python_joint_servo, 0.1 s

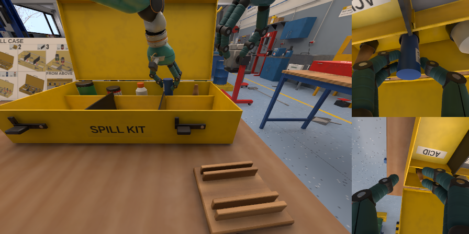R joints 84 50 -49 90 78 -98 -50, 548 -154 1064, 24 7 -97, -26 97 0, 40, tips 0 -29 146, 12 28 146, -12 28 146. L joints 96 29 -84 58 -96 61 125, 659 33 948, 39 -12 -91, 29 96 -1, 30, tips 0 23 145, 12 -24 146, -12 -24 146. Torso joints 485. Base. Head 0 30. Camera 199 0 1066, 87 0 -50, 0 -100 0
right.servo_j([1.460, 0.865, -0.847, 1.574, 1.360, -1.715, -0.881])
right.gripper.move(0.040)
right.move_thumb(0.000, -0.029, 0.146)
right.move_index(0.012, 0.028, 0.146)
right.move_middle(-0.012, 0.028, 0.146)
left.servo_j([1.670, 0.507, -1.459, 1.017, -1.684, 1.072, 2.187])
left.gripper.move(0.030)
left.move_thumb(0.000, 0.023, 0.145)
left.move_index(0.012, -0.024, 0.146)
left.move_middle(-0.012, -0.024, 0.146)
torso.move(0.485)
base.move(0.000, 0.000, 0.000)
head.move(0.000, 0.523)

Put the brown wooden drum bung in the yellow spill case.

right.move_thumb(0.000, -0.029, 0.145)
left.servo_j([1.659, 0.499, -1.463, 1.011, -1.691, 1.061, 2.189])
left.gripper.move(0.015)
left.move_thumb(0.000, 0.009, 0.140)
left.move_index(0.012, -0.015, 0.144)
left.move_middle(-0.012, -0.010, 0.141)
